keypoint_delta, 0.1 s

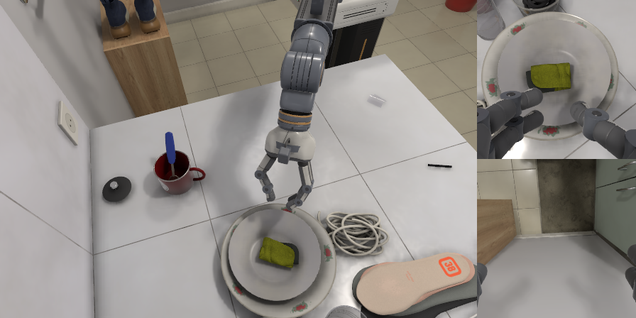R -361 439 959, 0 100 0, 29 0 -96, 126, tips 0 -75 146, 12 74 147, -12 74 147. L 53 559 288, -14 83 -54, -94 6 34, 24, tips 0 21 145, 12 -21 147, -12 -19 147. Camera 696, -5 82 57, 100 6 0

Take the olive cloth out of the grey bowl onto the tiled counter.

R500500500500500500500500500 L487529479513502499495498500t500494498i500505498m500505498
